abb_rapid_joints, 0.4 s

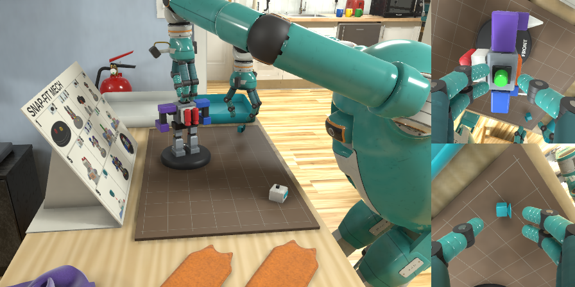R joints 111 87 -72 131 -77 87 101, 396 -226 901, 0 0 -100, -85 52 0, 44, tips 0 -31 146, 12 30 146, -12 30 146. L joints 137 28 -81 51 -70 102 -9, 573 -28 1028, -3 1 -100, 44 -90 -2, 32, tips 0 25 145, 12 -23 146, -12 -24 147. Torso joints 377. Base. Camera 512 914 1302, -2 -91 -41, -100 2 1
T_ROB_R: MoveAbsJ [110.8,86.6,-72.0,130.8,-77.3,86.5,101.3], vmax, fine, tool0;
T_ROB_R: g_MoveTo 44.0;
T_ROB_R: Set_thumb [0.0,-31.4,145.7];
T_ROB_R: Set_index [11.5,29.7,146.4];
T_ROB_R: Set_middle [-11.5,29.7,146.4];
T_ROB_L: MoveAbsJ [137.2,27.8,-81.4,51.1,-70.0,101.6,-9.1], vmax, fine, tool0;
T_ROB_L: g_MoveTo 31.6;
T_ROB_L: Set_thumb [0.0,25.2,145.2];
T_ROB_L: Set_index [11.5,-23.2,146.3];
T_ROB_L: Set_middle [-11.5,-23.9,146.8];
Set_torso [377.4];
Set_base [0.0,0.0,0.0];

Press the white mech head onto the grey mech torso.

T_ROB_R: Set_thumb [0.0,-31.1,145.7];
T_ROB_R: Set_index [11.5,29.8,146.3];
T_ROB_R: Set_middle [-11.5,29.8,146.3];
T_ROB_L: MoveAbsJ [139.4,27.7,-80.7,49.2,-69.2,104.1,-9.8], vmax, fine, tool0;
T_ROB_L: g_MoveTo 52.0;
T_ROB_L: Set_thumb [0.0,35.6,145.2];
T_ROB_L: Set_index [11.5,-33.9,146.2];
T_ROB_L: Set_middle [-11.5,-34.4,146.7];
